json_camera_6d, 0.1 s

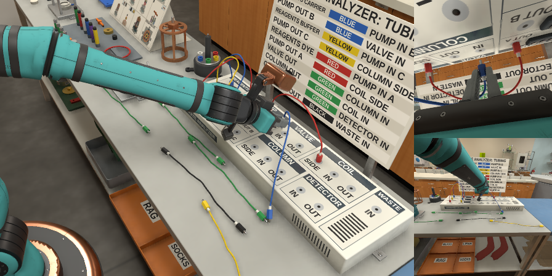R 195 -45 1059, 73 15 67, -50 -56 66, 14. Camera 769, 0 -76 -65
{"arm": {"position": [0.195, -0.045, 1.059], "rotation": [-0.475, 0.812, 0.339, -0.495, -0.565, 0.660], "gripper": 0.014}}

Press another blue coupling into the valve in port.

{"arm": {"position": [0.207, -0.043, 1.074], "rotation": [-0.459, 0.816, 0.351, -0.500, -0.564, 0.657], "gripper": 0.000}}
